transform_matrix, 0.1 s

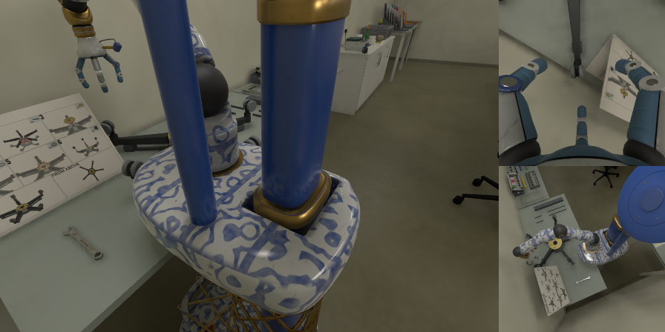R 610 -56 1063, 0 -1 -100, -8 100 -1, 110, tips 0 -65 146, 54 32 147, -54 31 146. Base. Camera -326 361 1296, 49 -66 -56, -81 -58 -3
matrix: -0.996 -0.085 0.002 0.610 -0.085 0.996 -0.006 -0.056 -0.001 -0.006 -1.000 1.063; gripper: 0.110; thumb: 0.000 -0.065 0.146; index: 0.054 0.032 0.147; middle: -0.054 0.031 0.146
base: 0.000 0.000 0.000

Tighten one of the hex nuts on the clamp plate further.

matrix: -0.998 -0.059 0.001 0.590 -0.059 0.998 -0.006 -0.069 -0.001 -0.006 -1.000 1.054; gripper: 0.093; thumb: 0.000 -0.058 0.146; index: 0.044 0.026 0.147; middle: -0.043 0.025 0.146
